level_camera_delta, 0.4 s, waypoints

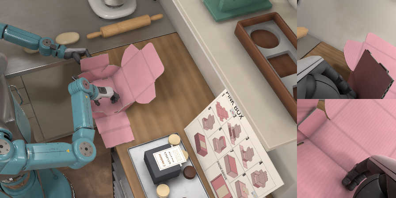R -114 1425 933, -1 100 7, 94 -2 35, 49, tips 15 15 125, 21 79 125, 4 79 125. L -189 1369 1079, 62 31 -72, -76 0 -65, 0, tips 13 -45 123, 19 -50 125, 4 -50 125. Base. Camera 2353, 5 83 56, 100 -6 0

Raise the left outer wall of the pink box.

R500504499500500500503t500497500i500500500m500501500 L510498482504504503500t504487495i500511495m500504498 B500500500
